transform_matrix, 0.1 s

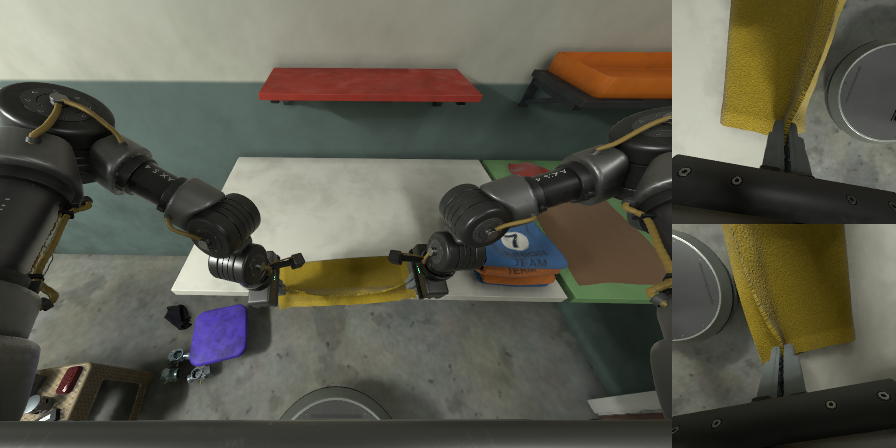R 417 -191 835, 20 11 -97, 98 5 21, 3. L 402 137 833, 22 -15 -96, -98 -6 -21, 3. Base. Head 0 49. Camera 128 0 1392, 66 0 -75, 0 -100 0
right matrix: -0.076 0.977 0.199 0.417 0.993 0.055 0.109 -0.191 0.096 0.206 -0.974 0.835; gripper: 0.003
left matrix: 0.023 -0.976 0.216 0.402 -0.987 -0.057 -0.153 0.137 0.162 -0.209 -0.964 0.833; gripper: 0.003
base: 0.000 0.000 0.000
head: -0.002 0.849

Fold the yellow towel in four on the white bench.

right matrix: -0.075 0.979 0.191 0.413 0.993 0.055 0.109 -0.192 0.096 0.198 -0.976 0.830; gripper: 0.017
left matrix: 0.026 -0.979 0.200 0.396 -0.985 -0.059 -0.161 0.137 0.170 -0.193 -0.966 0.829; gripper: 0.018
